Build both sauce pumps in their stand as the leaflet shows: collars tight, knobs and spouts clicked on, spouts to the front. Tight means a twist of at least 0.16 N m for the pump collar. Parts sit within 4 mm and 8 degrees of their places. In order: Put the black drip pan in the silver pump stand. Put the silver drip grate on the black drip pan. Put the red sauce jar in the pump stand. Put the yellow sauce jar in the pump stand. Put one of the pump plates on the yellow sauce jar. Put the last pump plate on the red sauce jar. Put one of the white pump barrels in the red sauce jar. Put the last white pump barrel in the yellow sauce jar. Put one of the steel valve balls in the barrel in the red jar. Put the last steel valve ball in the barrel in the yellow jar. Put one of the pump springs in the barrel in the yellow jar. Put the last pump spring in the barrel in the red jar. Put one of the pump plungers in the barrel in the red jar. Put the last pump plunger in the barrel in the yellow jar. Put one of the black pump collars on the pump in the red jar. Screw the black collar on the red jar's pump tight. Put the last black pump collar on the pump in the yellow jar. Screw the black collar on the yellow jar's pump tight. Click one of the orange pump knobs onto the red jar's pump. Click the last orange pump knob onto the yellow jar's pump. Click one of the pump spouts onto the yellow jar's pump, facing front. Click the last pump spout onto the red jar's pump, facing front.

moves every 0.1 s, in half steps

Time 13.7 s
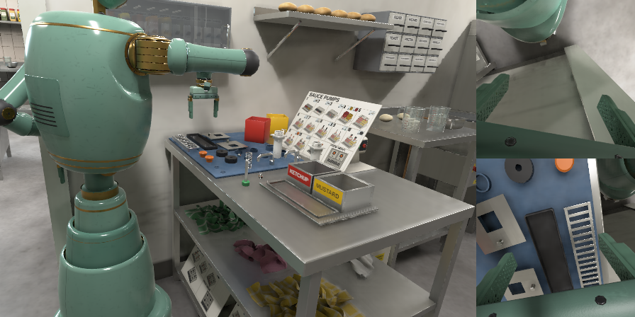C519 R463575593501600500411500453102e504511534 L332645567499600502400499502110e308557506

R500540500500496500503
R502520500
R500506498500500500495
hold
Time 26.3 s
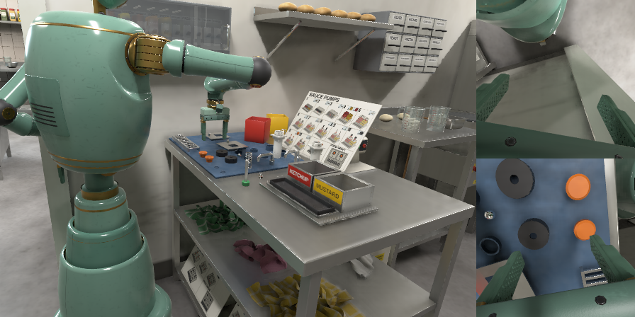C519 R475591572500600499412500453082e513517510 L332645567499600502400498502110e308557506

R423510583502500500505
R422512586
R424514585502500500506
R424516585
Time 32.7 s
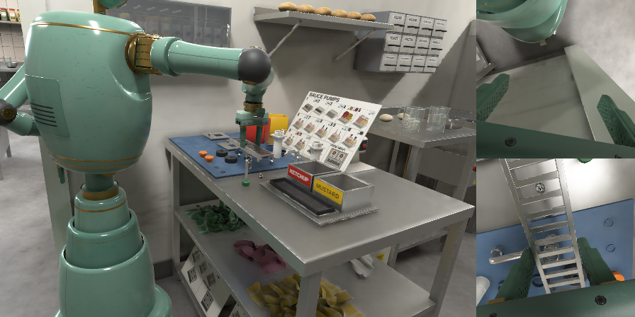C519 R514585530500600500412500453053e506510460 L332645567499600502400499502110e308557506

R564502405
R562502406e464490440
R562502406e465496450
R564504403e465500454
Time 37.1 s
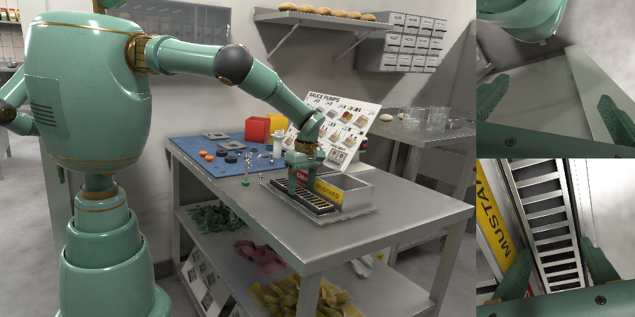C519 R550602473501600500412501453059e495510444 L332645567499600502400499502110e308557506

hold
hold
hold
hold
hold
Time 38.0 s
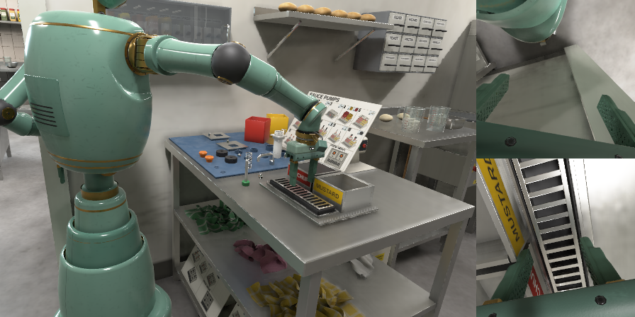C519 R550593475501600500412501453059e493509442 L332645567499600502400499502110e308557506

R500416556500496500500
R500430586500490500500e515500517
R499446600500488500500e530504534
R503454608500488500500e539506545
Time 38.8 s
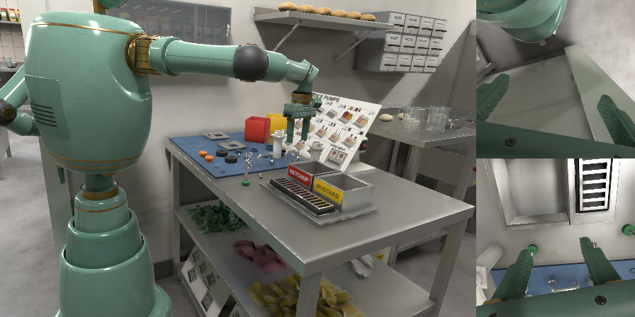C519 R551572515501600499420500440059e504508457 L332645567499600502400499502110e308557506

R500472612500488500500
R500478612500488500500
R500484612502488500500
R500486614502488500500
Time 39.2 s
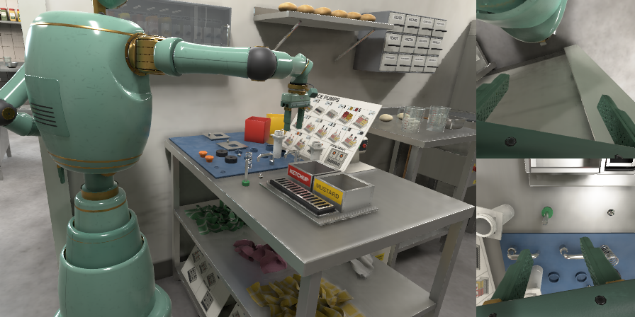C519 R551568539500600500425500433059e512509475 L332645567499600502400499502110e308557506

R500488616500488500500e519494603
R500490616500488498500e513492607
R500490614502486498500e505494606
R500492612502486498500
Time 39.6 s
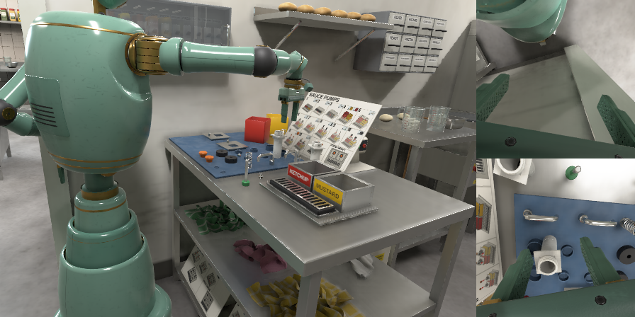C519 R551566563500600500432500427059e515508497 L332645567499600502400498502110e308557506

R497496608500488498500
R497502600500490498500
R497506576502492498500
R499504548
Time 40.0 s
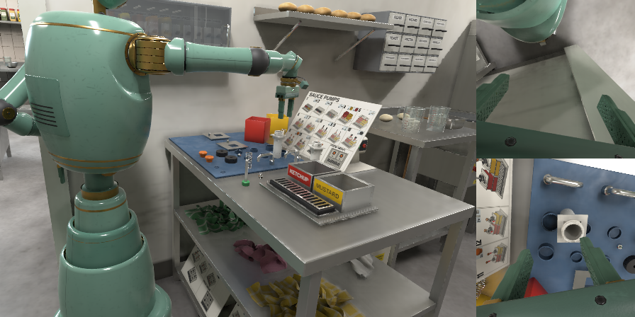C519 R550566582500600500437500422059e511509519 L332645567499600502400499502110e308557506

R501502520502498500500
hold
hold
R502500500500500498500
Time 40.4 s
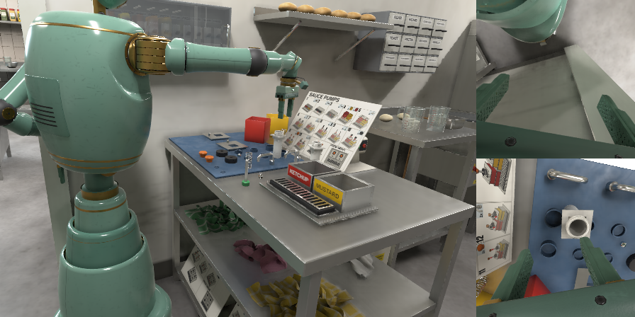C519 R550566583500600500438500422059e510509523 L332645567499600502400499502110e308557506

hold
hold
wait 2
R500498498
hold
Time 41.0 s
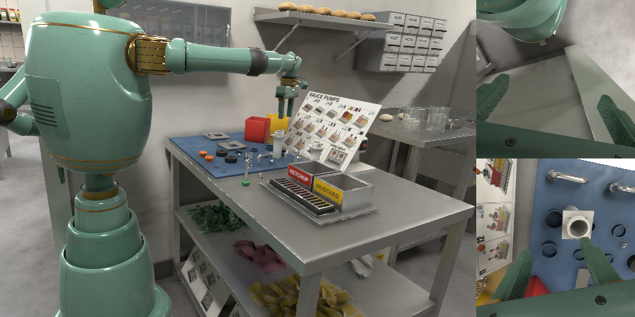C519 R550566583501600500438501422059e510509523 L332645567499600502400499502110e308557506

R500498498
hold
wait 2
B500501505
B502503518
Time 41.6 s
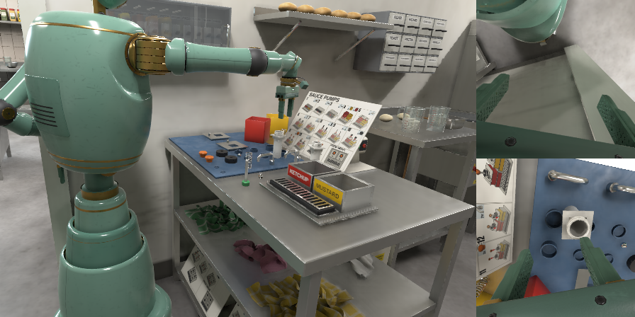C519 R550566584501600500438501422059e510509523 L331645567498600502400498501110e308557505

B503505536
B504507551
B505509560
B505509562
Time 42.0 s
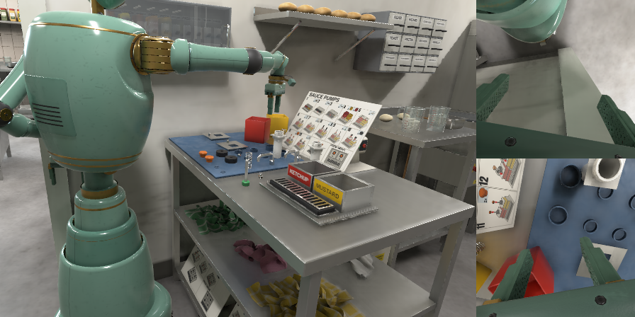C519 R538566609501600500449501414059e506509544 L324645563498600502401498488110e308557499

B504508557
B504506545
B503504528
R502500498
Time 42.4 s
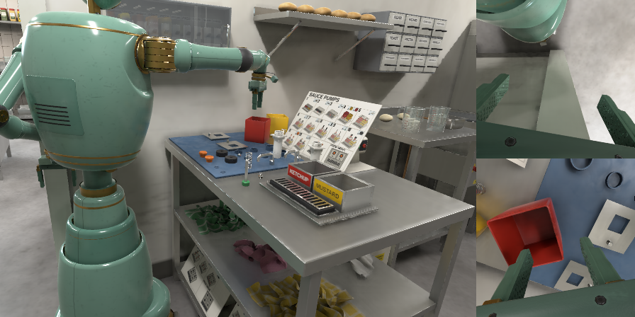C519 R522566632501600500461501408059e500509563 L316645558498600502403499475110e310557493

hold
hold
hold
hold
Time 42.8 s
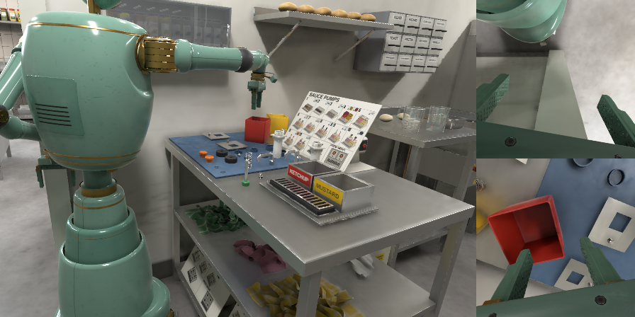C519 R522566633501600500461501408059e500509563 L316645558498600502403499474110e310557493

hold
hold
R500510498500498500500
R500520498500496500500
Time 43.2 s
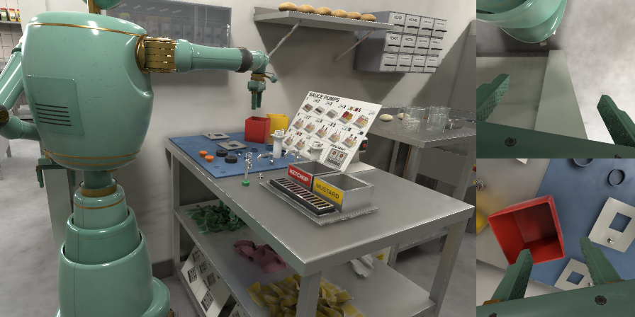C519 R522567633501600501461501408059e500510563 L316645558498600502403499475110e310557493

R500528496500496500500
R502528496
R500518498
R500506500
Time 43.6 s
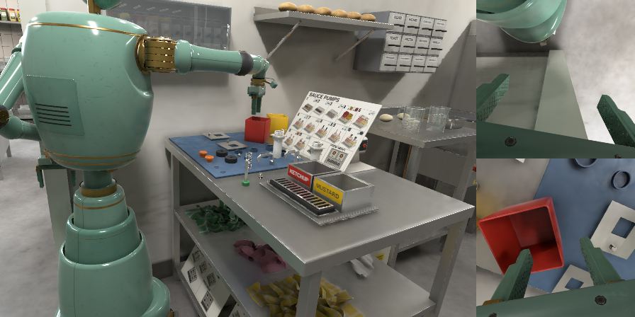C519 R522573632501600500463501407059e500512563 L316645558498600502403499475110e310557493

hold
hold
R500506500500500500494
R498514498500500500473
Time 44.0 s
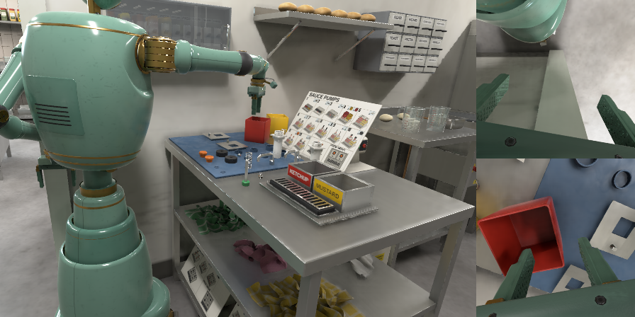C519 R522573632501600500463501407053e500513563 L316645558498600502403499475110e310557493

R498526498
R498534498
R498540498
R498542500
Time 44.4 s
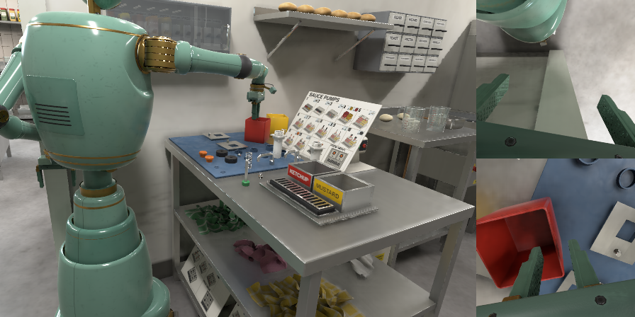C519 R522580632501600500463500407032e499516563 L316645558498600502403499475110e310557493

R500540500
R500534500500500500503
R500524498
R500516500500500500495
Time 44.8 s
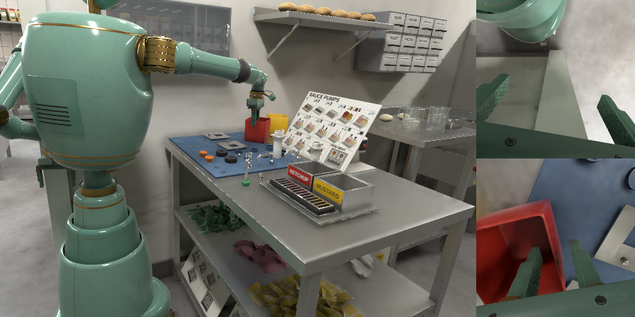C519 R522587632500600500463500407035e498520564 L316645558498600502403499475110e310557493

hold
R500502500
hold
R500498498500500500470
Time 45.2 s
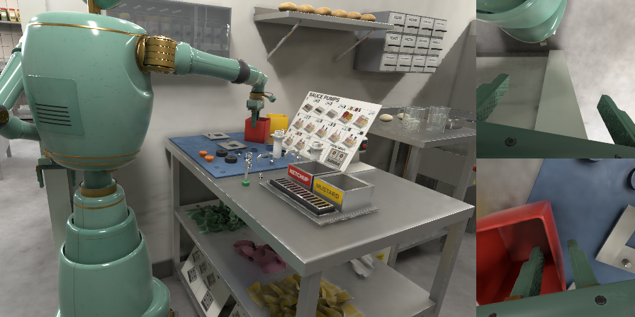C519 R522588632500600500463500407030e498520565 L316645558498600502403499475110e310557493

hold
hold
hold
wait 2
R498484500
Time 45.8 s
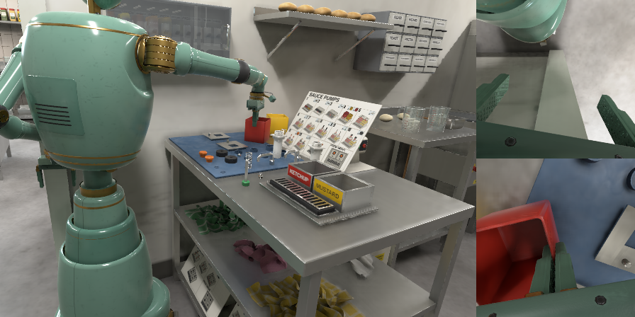C519 R522588632500600500463500407003e498520564 L316645558498600502403499475110e310557493

R498466500
R502436494
R503412486
R508404473500504500500e527448462
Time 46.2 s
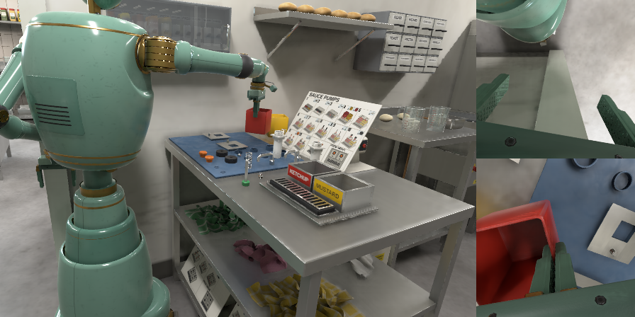C519 R522574630501600500463500407003e501515561 L316645558498600502403499475110e310557493

R512412463500510500500
R513438459500522500500
R513462459500532500500
R517476451500538500500
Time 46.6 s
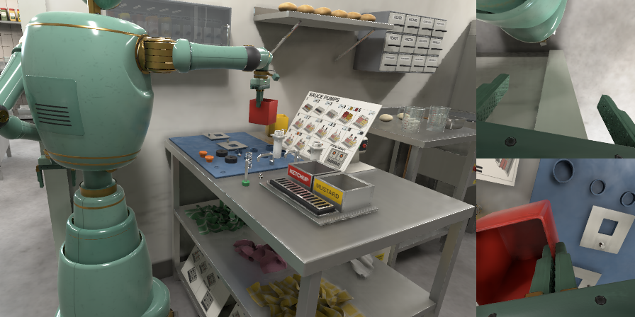C519 R525563622501600500447501415003e506507552 L316645558498600502403499475110e310557493

R520478439500538500500
R521476430500538502500
R521478426500538502500
R521478428500538500500
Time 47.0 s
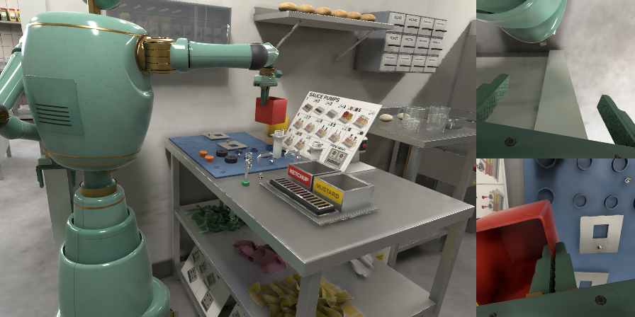C519 R529559609501600500428501430003e512505539 L316645558498600502403499475110e310557493

R519480429500538500500
R517482431500538500500
R519484431500538502500
R521484430500538502500
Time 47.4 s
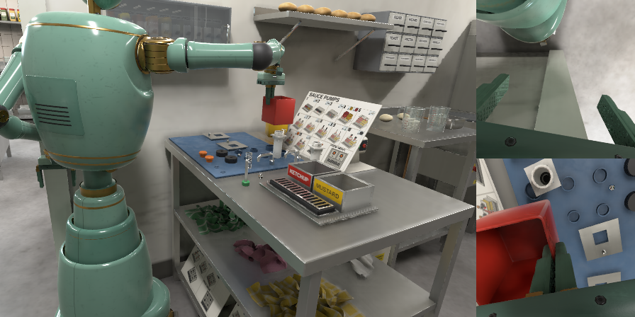C519 R534555593500600500410500456003e514504525 L316645558498600502403499475110e310557493

R521486428498538500500
R521488428498538500500
R521488428500538500500
R523488428500538500500
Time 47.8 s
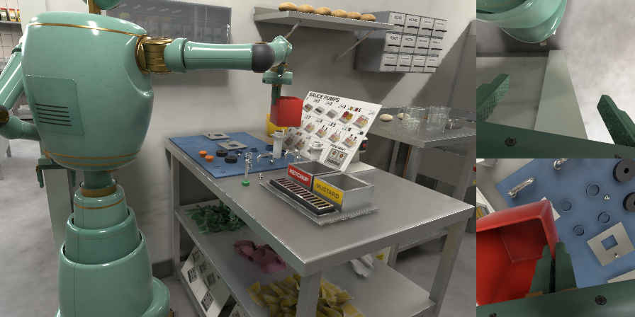C519 R539553578500600500402500482003e514505512 L316645558498600502403499475110e310557493

R521490430500538500500
R521494430500538500500
R523494430500538500500
R525494430498538500500
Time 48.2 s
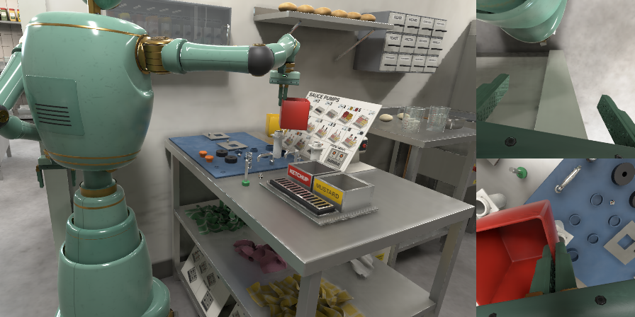C519 R544551563500600500401500510003e512507500 L316645558498600502403499475110e310557493

R523494432498538500500
R522494434500536500500
R519496433500536498500
R519498431500538498500e483514459 Le502500500
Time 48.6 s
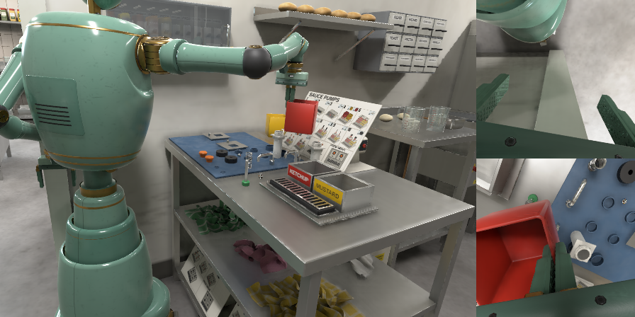C519 R548551549500600499407500537003e510509490 L316645558498600502403499475110e310557493

R519498431500538500500e483516461
R519500431500538500500
R519502429498538500500
R521506428498536500500
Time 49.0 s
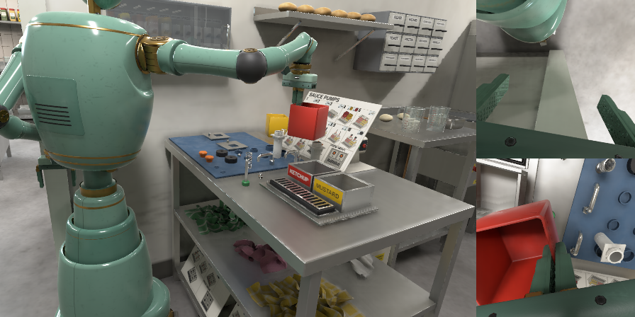C519 R552551536500600500419500558003e506511482 L316645558498600502403499475110e310557493

R521506430500536500500
R521508430500538498500e484510469
R519508433498538498500e482510473
R516510445498538500500e487506481
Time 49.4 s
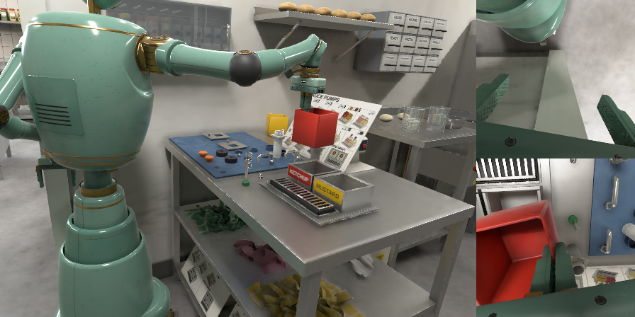C519 R557553519499600499440500580003e502513476 L316645558498600502403499475110e310557493

R513514457498536500500
R512540463500524498500
R508562467500510498500
R504560478
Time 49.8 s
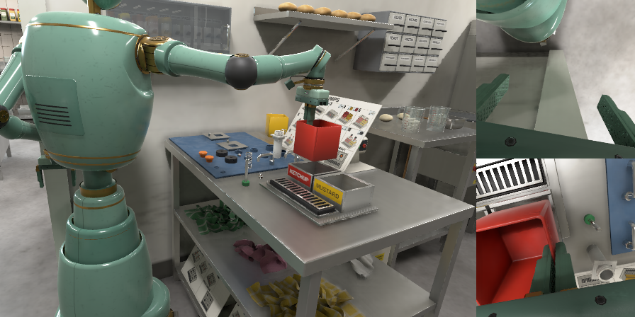C519 R559563512500600499453500588003e500515472 L316645558498600502403499475110e310557493

R501542490e494520496
R498520500
hold
hold
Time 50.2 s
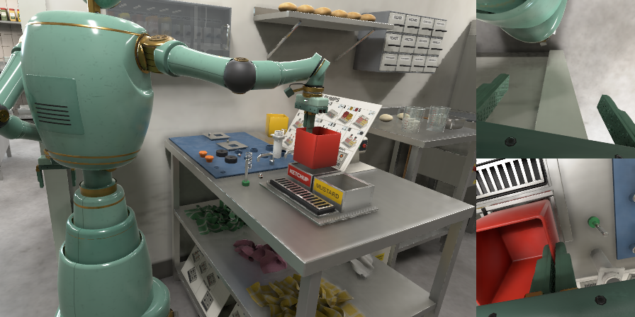C519 R559567512500600499453500588003e499517472 L316645558498600502403499475110e310557493

R500498500
hold
R502504498
R502510496
R502516496498502500500
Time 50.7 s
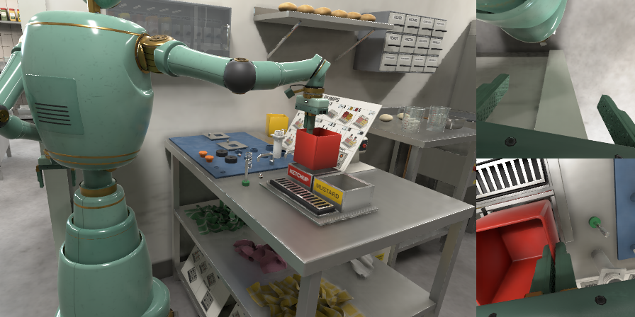C519 R559568511500600499453500588003e499518472 L316645558498600502403499475110e310557493

R500516498
R500514500498500498500
R500510500
hold
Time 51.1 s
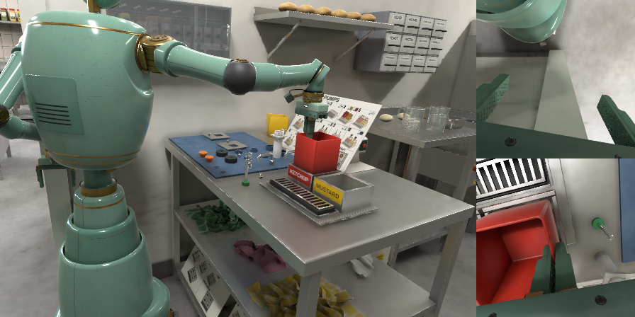C519 R559572511500600498453502588003e499518472 L316645558498600502403499475110e310557493

R500500500
hold
hold
R498506500
R498518500
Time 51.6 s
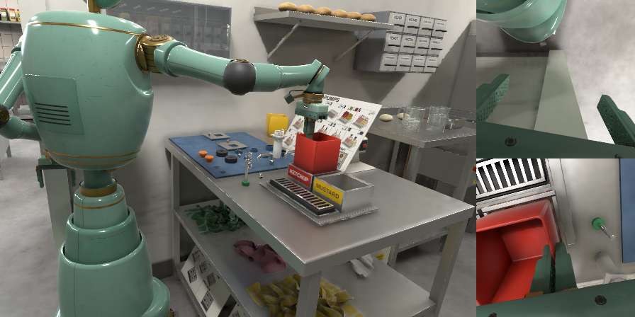C519 R559572511500600498453501588003e499518472 L316645558498600502403499475110e310557493

R500536500
R500548500e500518504
R500550498
R500544498
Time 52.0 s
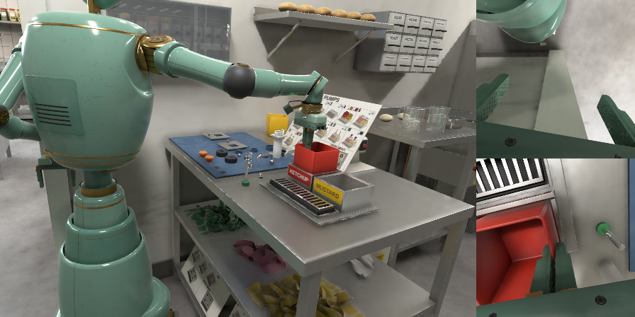C519 R559581511500600498453501588003e499521472 L316645558498600502403498475110e310557493

R500530500
R500516500
R500506500
hold
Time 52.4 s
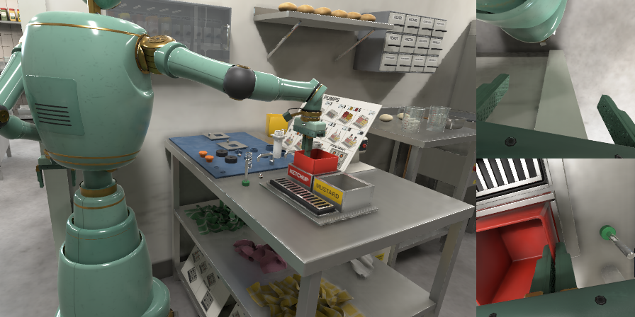C519 R559587511500600498453501588003e499522473 L316645558498600502403499475110e310557493

hold
R500500500500500500514
R500500500500500500509
hold
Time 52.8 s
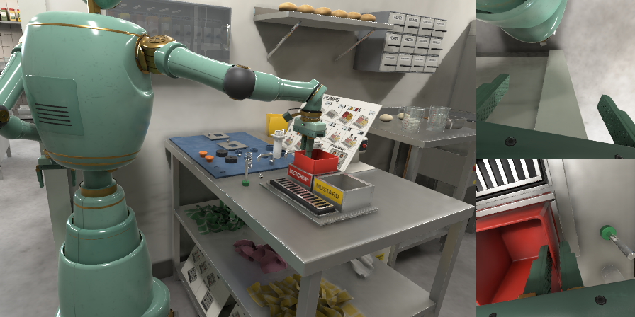C519 R560587511500600499453501588012e499522473 L316645558498600502403499475110e310557493

hold
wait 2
R500486500
R500472498
R500448500e500488496
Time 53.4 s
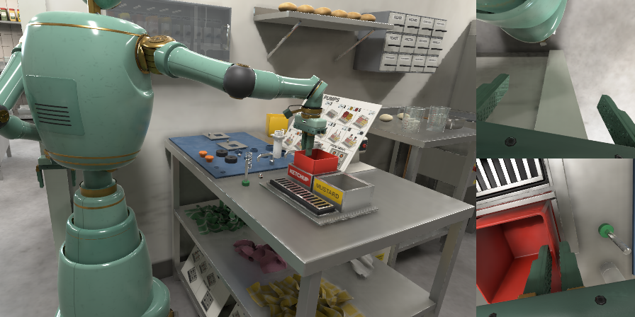C519 R560583511500600499453501588012e499521473 L316645558498600502403499475110e310557493

R502430502500502500536e500490498
R502430502504510496500
R500444502505518490531
R500464502505518490500
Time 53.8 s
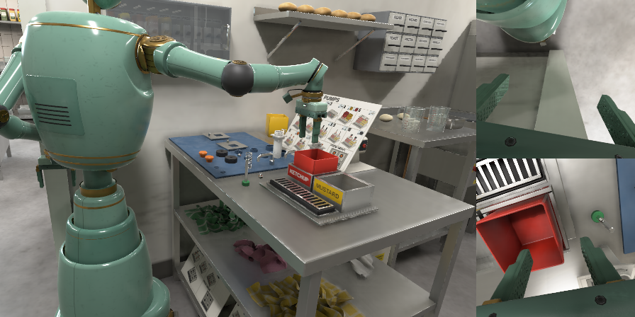C519 R560570511505600501461501592060e498519470 L316645558498600502403499475110e310557493

R500478502504512494500
hold
hold
hold
B500499504
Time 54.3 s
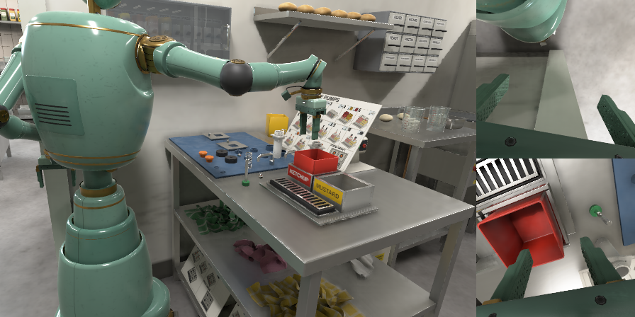C519 R560568511507600502464501593060e497519469 L316645558498600502403499475110e310557493

B501496515
B503491531
B505487546
R502500502500500500500 B506484559
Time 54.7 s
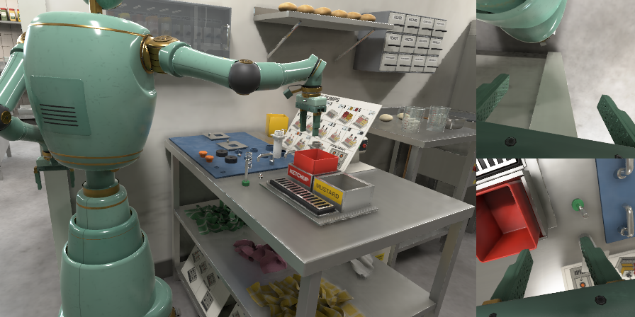C519 R563568523507600503458500591060e504519480 L317645554498600502405499469110e316557488

B507482567
B508480572
R500500500 B508480572
B507481568
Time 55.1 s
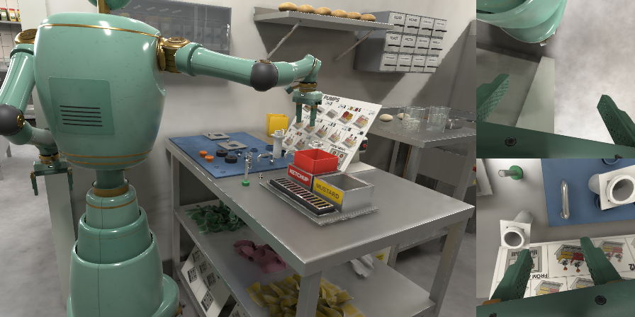C519 R567568566506600504439500579060e518519507 L320645542498600501414499448110e333557478

B506484560
B505487548
B503491533
B501495516
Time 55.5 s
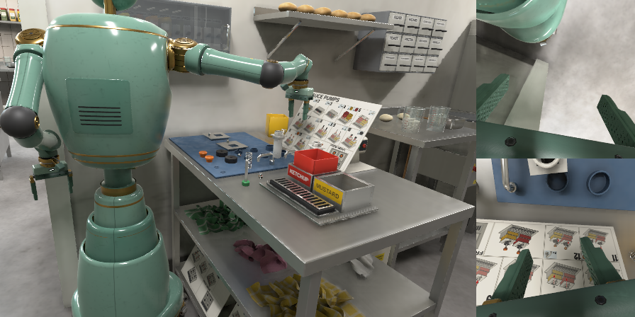C519 R565568594505600505428501570060e525519529 L324645535497600501423498437110e345557473

hold
hold
hold
hold
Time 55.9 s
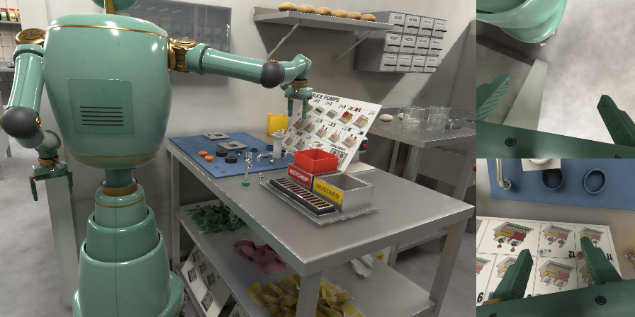C519 R565568595505600505428500569060e525519530 L324645534497600501423499436110e346557472

hold
hold
hold
hold
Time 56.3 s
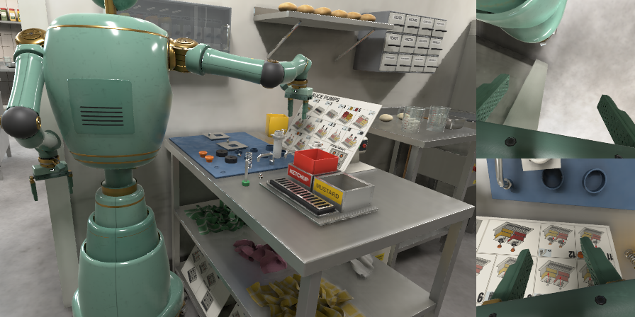C519 R565568595505600505428500569060e525519530 L324645534497600501423499436110e346557472

R499500514502504498500
R496502532504510496500
R492506565507516491500
R492508591511524487500e509492547
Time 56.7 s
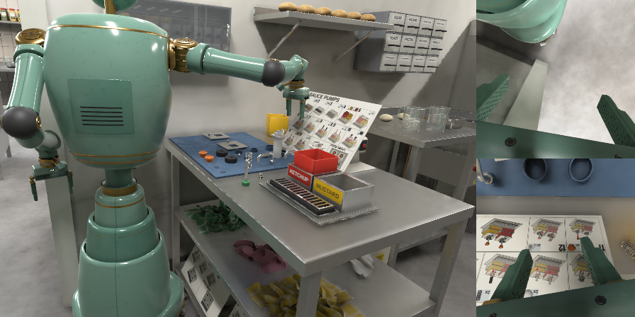C519 R564569602509599507433501574060e526518533 L324645534497600501423499436110e346557472

R491510607513528485500e510492565
R490510613513530483500e509484576
R488508615513530481500e506476582
R488506613513530479500
